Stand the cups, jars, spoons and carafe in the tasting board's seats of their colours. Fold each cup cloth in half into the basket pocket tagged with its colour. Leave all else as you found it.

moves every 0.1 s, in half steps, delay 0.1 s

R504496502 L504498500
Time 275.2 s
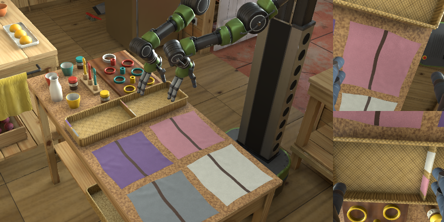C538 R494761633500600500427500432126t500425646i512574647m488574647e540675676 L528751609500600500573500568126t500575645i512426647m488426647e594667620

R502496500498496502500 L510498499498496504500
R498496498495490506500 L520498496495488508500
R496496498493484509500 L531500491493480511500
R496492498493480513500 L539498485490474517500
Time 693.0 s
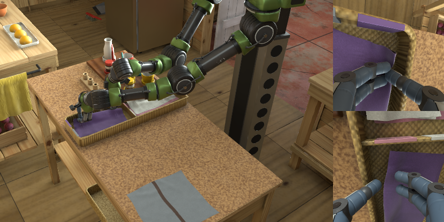C538 R446782623492599493560499420021t500480646i512519646m488519646e519747675 L413786601465592520445463575000t500504640i512494643m488492643e525729599

R501464512t500496500i500504500m500504500 L505458514t500509503i500492502m500494502
R503462510498498500500t500496500i500505500m500505500 L507452509500498498500t500517504i500486503m500488503
R505460507496496500500t500496500 L510448501498498496500t500511503i500492502m500492502
R510458503494492497500t500496500i500504500m500504500 L515448493499496494500t500514502i500488501m500488501
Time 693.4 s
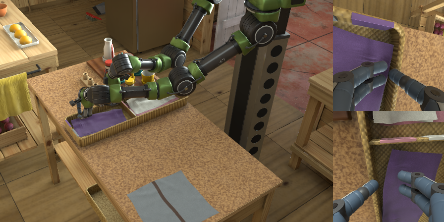C538 R446777625492599493560499420030t500476646i512523646m488523646e518747675 L413780603465591521445462574008t500512644i512487645m488487645e526732600

R512456499492490497500t500496500i500504500m500504500 L517446485497494492500t500505501i500495501m500495501
R514454499490488497500t500496500i500504500m500504500 L520446480497492490500t500510500i500490500m500490500
R514456499488486499500t500496500i500504500m500504500 L522446478495490488500t500503500i500496500m500496500
R514460499490486499500 L520452478495492488500t500508500i500492500m500492500
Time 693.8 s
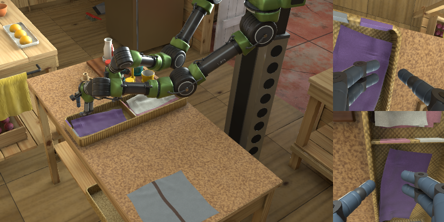C538 R448771625494599489564495423040t500471646i512528646m488528647e518747676 L415772601468593518441465573029t500524646i512477647m488477647e527733600

R512468499492488499500t500499500 L518460482495492490500
R508478499494492499500 L513472489
L509484495
hold
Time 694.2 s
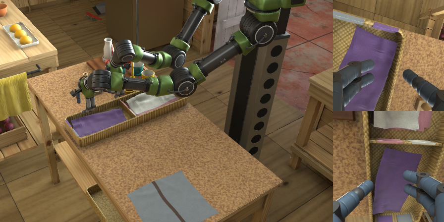C538 R449765624495598483569491428045t500468646i512530646m488530647e518748677 L418766598473595515436471571044t500531646i512470647m488470647e527732599

R502498502
hold
hold
R507496495502492498500 L513496487500494498500
R511496485502484498500 L527496470498486498500
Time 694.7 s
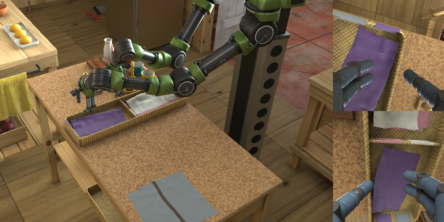C538 R449765624495598482569491429045t500468646i512530646m488531647e518748677 L418765597473595514436471571045t500532646i512470647m488470647e527732599

R516494475504476498500 L542494452496476496500
R519492470504472498500 L552494440495472493500
R519490466506468499500 L558492435495468491500
R518490461506464499500 L563492429495464490500
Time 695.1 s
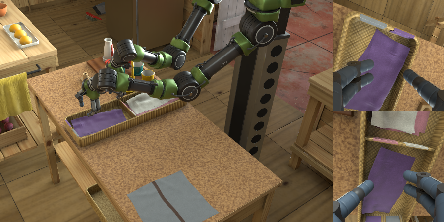C538 R452764620498599484578491438045t500468646i512530646m488531647e518747675 L424764590474596510427474563045t500532646i512470647m488470647e531737598

R518492457506462499500 L567490426495462490500
R516492455506460499500 L569490424497460488500
R518494453506460499500 L571490424497460488500
R518494451506460501500 L571494428497460488500
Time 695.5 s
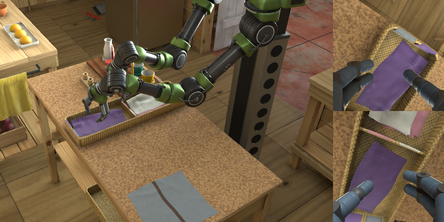C538 R454763613503599488589492455045t500468646i512530646m488531647e519745672 L434763577479598502414480547045t500532646i512470647m488470647e537742596

R516498451506460501500 L569498430499462488500
R515502449506460503500 L568500432499460488500
R511506445506458503500 L573504430501460488500
R511512441506456505500t500501500m500499500 L577508429501458488500t500499500i500501500m500501500
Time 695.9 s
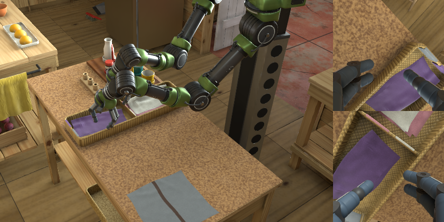C538 R456763605504600493597494476045t500468646i512530646m488531647e519742668 L445763565485599498405486527045t500532646i512470647m488470647e542746594

R512514437504456504500i500499500 L579512427501456488500
R512516433503456506500 L579516429503456488500
R512518435503456506500 L578518433503456488500
R512520435503458506500 L574520438505458488500
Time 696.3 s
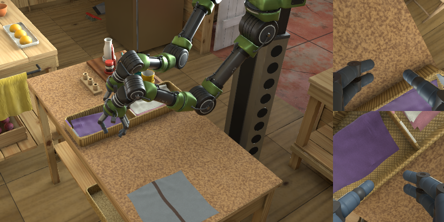C538 R458766595503600497600497500044t500469646i512530646m488530647e520739664 L457766553492600497400492503043t500531646i512470647m488470647e547749591

R510518439502460504500 L569520444505460490500
R509518445502464504500t500501500m500499500 L561516449505464490500t500499500
R508514453500468504500 L552514458503468492500
R508512461500474504500 L543510468503474494500
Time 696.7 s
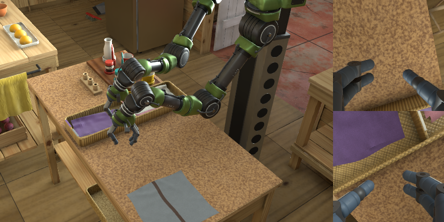C538 R459769585501600500598499522043t500470646i512530646m488529647e521735659 L468769543498600499402497482043t500530646i512470647m488470647e552752589

R506508474 L528504480
R503502488
L506498497500496498500
hold
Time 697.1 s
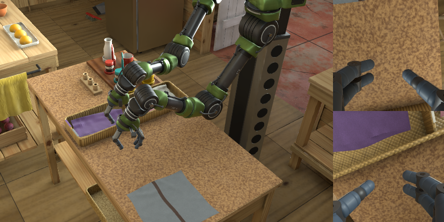C538 R459770580500600500595500530042t500470646i512530646m488529647e521733657 L472770540500600500404500473042t500530646i512470647m488470647e554753588

L502498502
hold
hold
hold
L500498504
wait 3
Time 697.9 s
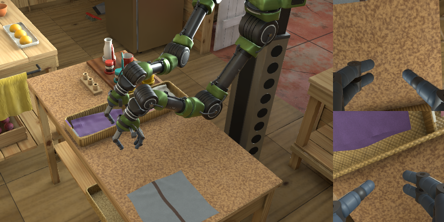C538 R459770580500600500595500530042t500470646i512530646m488529647e521733657 L472770540500600500404500472042t500530646i512470647m488470647e554753588

B500501501
B500507506
B501519515
B501532525
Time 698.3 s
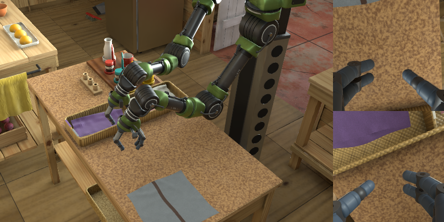C538 R461770577500600500595500531042t500470646i512530646m488529647e522733656 L474770537501600499404500471042t500530646i512470647m488470647e555753587

B501544533
B501551539
B501555542
B500554542
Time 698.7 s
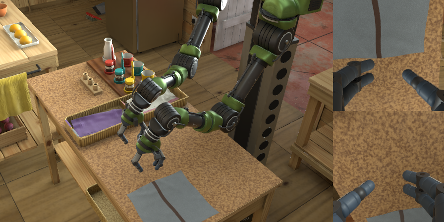C538 R479770545500600500591500541042t500470646i512530646m488529647e530733633 L497770506500600500408500461042t500530646i512470647m488470647e569753567

B500550539
B500541533
B500530525
B500518515
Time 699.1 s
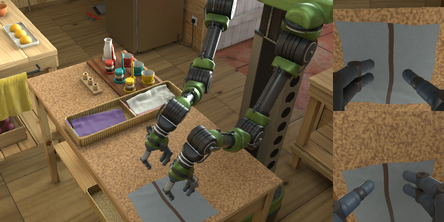C538 R502771514500600501586500551042t500470646i512530646m488529647e544733605 L524770477500600500413500452042t500530646i512470647m488470647e590753544

hold
hold
hold
hold
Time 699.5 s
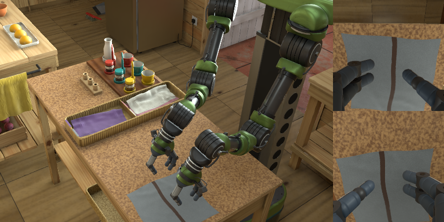C538 R505770510500600500585500552042t500470646i512530646m488529647e547733600 L527770474500600500413500450042t500530646i512470647m488470647e595753540

hold
hold
hold
hold
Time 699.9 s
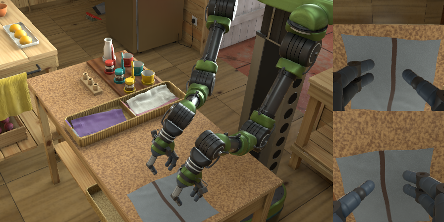C538 R506770510500600500585500552042t500470646i512530646m488529647e547733600 L528770473500600500413500450042t500530646i512470647m488470647e595753540

hold
hold
hold
hold
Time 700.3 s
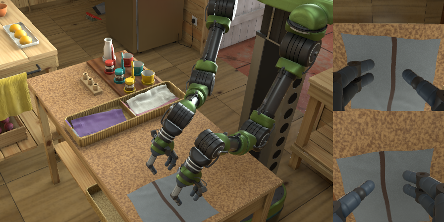C538 R505770510500600500585500552042t500470646i512530646m488529647e547733600 L527770474500600500413500450042t500530646i512470647m488470647e595753540

R500512502 L500512500
R498528502500500498500t500501500 L498528498500498498500t500499500i500501500m500501500
R496546500502502496500i500499500 L498546496502498498500
R494556497i500499500 L499558494502496496500
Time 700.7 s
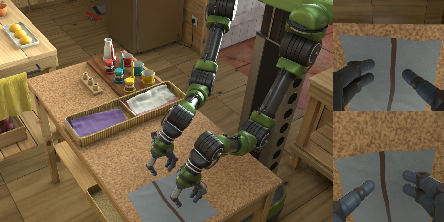C538 R505773510500600500585499552042t500470646i512530646m488529647e547733600 L527773473501600500414501450042t500530646i512471647m488471647e595753540

R492562495502502496500m500499500 L499564492502496496500i500501500m500501500
R494562495i500499500 L501566494502496496500
R494558497 L500562496
R496550498500500498500 L500554498
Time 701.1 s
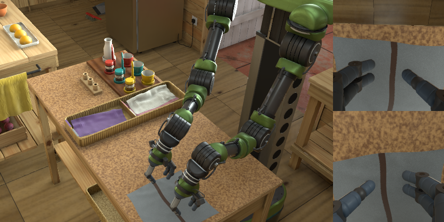C538 R504783509502600502586497551041t500471646i512529646m488528647e546731599 L527783472503600502415504448040t500529646i512472647m488472647e596754541

R498542500 L498544500500498500500
R500536500 L498536502
R502532502 L500530504
R502528502 L500526504
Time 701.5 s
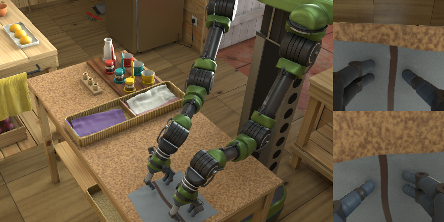C538 R504790508503600502586496551040t500471646i512528646m488528647e545730598 L527791472503600502415504447040t500529646i512472647m488472647e597754541

R502520502 L502520504
R500512504 L500514504
R502512504t500499500 L502514504t500501500
hold
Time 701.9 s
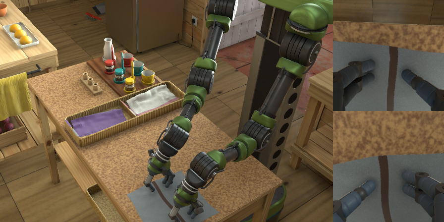C538 R504792508503600502586497551040t500472645i512528646m488528647e545729597 L527793472502600502415503447040t500529645i512472647m488472647e597755542

L502512504i500501500m500501500
R502510504t500504499i500496499m500496499 Lt500497500i500504499m500504499
Rt500509498i500492498m500492498 Lt500492498i500507498m500507498
Rt500513497i500489498m500489498 Lt500487497i500511497m500511497
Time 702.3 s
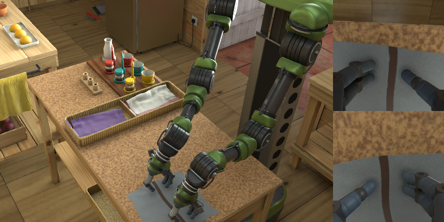C538 R503793508502600501586498551037t500473644i512527646m488527646e545729597 L526793471502600501415502447037t500528644i512474646m488473646e598755542

Rt500515496i500490497m500489497 Lt500485496i500510497m500510497
Rt500517495i500488497m500488497 Lt500482495i500512497m500512497
Rt500513496i500490497m500488497 Lt500488497i500508499m500508499
Rt500509497i500491498m500490498 Lt500490497i500509498m500509498
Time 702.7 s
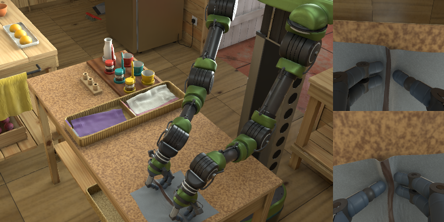C538 R504794508503600502586496551008t500490640i512514643m488516643e545729597 L527794472502600502415503447009t500512640i512485643m488486643e598755542

Rt500502501i500496500m500495500 Lt500496500i500506500m500505500
Rt500497503i500500502m500499502 Lt500501502i500502501m500501501
Rt500494504i500503503m500502502 Lt500505504i500499502m500498502
Rt500495503i500504502m500502502 Li500498502
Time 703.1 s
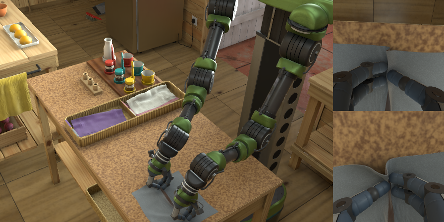C538 R504794508503600502586496551000t500493641i512509643m488511643e545729597 L527794472503600502415504447000t500507640i512490643m488490643e598755542

Rt500493503i500506502m500504502 Lt500507503i500496502m500495502
Rt500490504i500508503m500507503 Lt500510504i500493503m500492503
Rt500489504i500508503m500508503 Lt500511504i500492503m500491503
Rt500488504i500508503m500508503 Lt500512504i500491503m500491503
Rt500488503i500507502m500508502 Lt500512504i500492503m500492503
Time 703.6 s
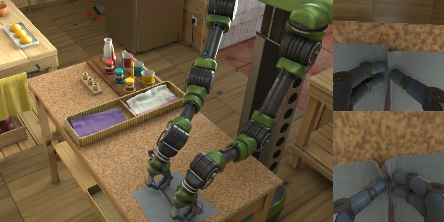C538 R504793508503600502586496551009t500488643i512514645m488514645e545729597 L527793472503600502415503447008t500512643i512486645m488486645e597755542

Rt500488504i500507502 Lt500513504i500492502m500493502
Rt500489503m500506501 Lt500512504i500493502m500493502
Rt500489503m500505501 Lt500512504
Rt500489503i500504501 Lt500513504
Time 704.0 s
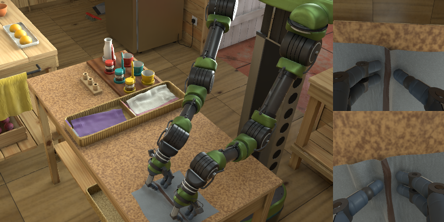C538 R504793508503600502586497551019t500483644i512519647m488520647e545728597 L527793472503600502415503447018t500516644i512481646m488481646e597755542

Rt500489503m500502501 Li500496501
Rt500489504m500501501 Lt500513503i500497501
Rt500488503i500502500m500500501 Lt500514503i500498501m500498501
Ri500501500m500499500 Li500499501m500499501
Rt500488503i500498500 Lt500514503
Ri500497500m500499500 Li500499500m500500501
Ri500497499m500498499 Li500499500m500500501
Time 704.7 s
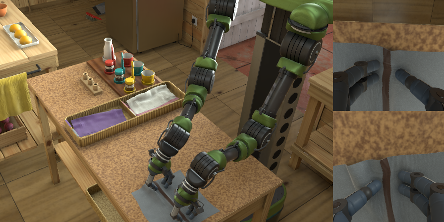C538 R504793508503600502586497551024t500481645i512522647m488521647e545729597 L527793472502600502415503447023t500519645i512479647m488479647e597755542

Rt500493502i500497499m500497499 Lt500509503i500502500m500503500
Rt500502499i500495498m500494498 Lt500498499i500506498m500506498
Rt500512496i500490497m500489497 Lt500488496i500512496m500512496
Rt500499501i500500501m500500501 Lt500480492i500517494m500518493
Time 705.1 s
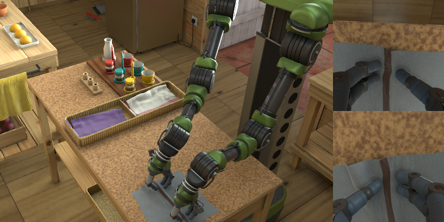C538 R504793508503600501586497551017t500482644i512517646m488517646e545728597 L527793472502600502415503447020t500519645i512482646m488481647e597755542

Rt500502500i500499500m500499500 Lt500483493i500513495
Rt500508498i500494498m500494498 Lt500490496i500508498m500510497
Rt500511496i500491497m500491497 Lt500499500i500502500m500503500
Rt500509497i500493498m500493498 Lt500501502i500500501m500501501
